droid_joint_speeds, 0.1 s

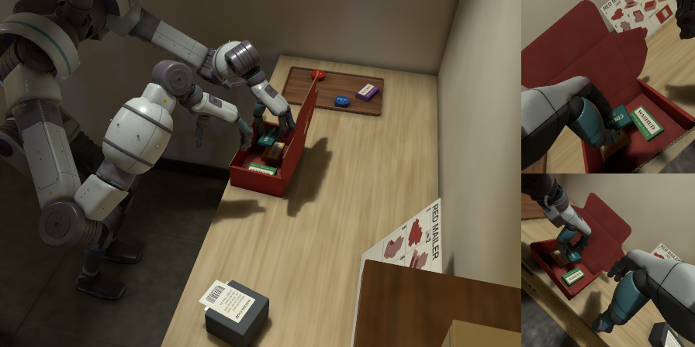R joints 73 47 -26 133 54 -101 38, 618 -201 1030, 0 0 -100, 97 25 0, 101, tips 22 -2 154, 30 118 155, 6 119 155. L joints 76 22 -43 114 29 -100 40, 719 0 930, -1 -1 -100, -97 23 1, 40, tips 22 -26 153, 30 -86 154, 5 -87 154. Torso joints 401. Base. Camera 969 -1324 1979, -15 72 -67, 97 23 2

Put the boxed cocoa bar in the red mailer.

[0.01, -0.01, -0.01, 0.00, -0.01, -0.01, 0.00, 0.15, 0.000, 0.000, 0.000, 0.000, 0.000, 0.000, 0.000, 0.000, 0.000, 0.08, -0.44, -0.24, -0.17, -0.44, -0.31, 0.46, 0.79, 0.000, 0.000, 0.000, 0.000, 0.000, 0.000, 0.000, 0.000, 0.000, 0.000, 0.000, 0.000, 0.00]
